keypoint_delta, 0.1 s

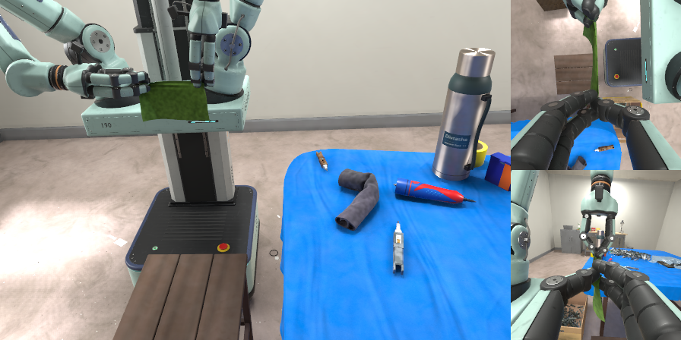R -295 281 910, 99 9 -5, -5 0 -100, 0, tips 0 -4 176, 15 3 177, -15 5 178. L -140 282 902, -17 99 2, 6 -1 100, 0, tips 0 2 175, 15 -6 178, -15 2 175. Camera 1277, -3 52 86, 100 7 0

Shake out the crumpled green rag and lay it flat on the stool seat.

R501444502499503500499502500t500526485i500480489m500478488 L502446502499500501498500492t500475484i500522487m500515492
